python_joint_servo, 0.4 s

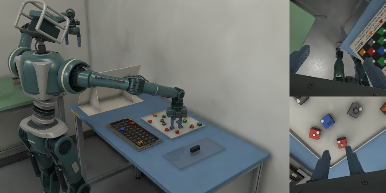R joints 83 73 -108 59 -78 69 -59, 418 -617 51, -1 0 -100, 67 -74 -1, 32. L joints 121 43 -95 82 -69 109 -138, 480 250 408, 0 0 -100, 0 -100 0, 110. Torso joints 491. Base. Camera -972 -1333 910, 76 51 -40, 56 -83 0
right.servo_j([1.456, 1.277, -1.889, 1.024, -1.365, 1.198, -1.023])
right.gripper.move(0.032)
left.servo_j([2.114, 0.743, -1.651, 1.429, -1.207, 1.907, -2.409])
left.gripper.move(0.110)
torso.move(0.491)
base.move(0.000, 0.000, 0.000)

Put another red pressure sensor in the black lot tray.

right.servo_j([1.478, 1.223, -1.957, 0.942, -1.309, 1.172, -1.028])
left.servo_j([2.113, 0.743, -1.652, 1.427, -1.207, 1.907, -2.410])
